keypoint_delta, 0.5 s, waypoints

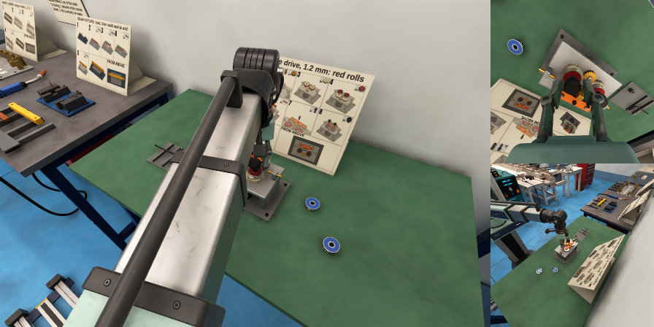R 16 399 390, 0 100 0, -100 0 -9, 38. Base. Camera 546, -2 72 69, 100 2 0

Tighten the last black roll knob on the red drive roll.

R500500501458500548542499447
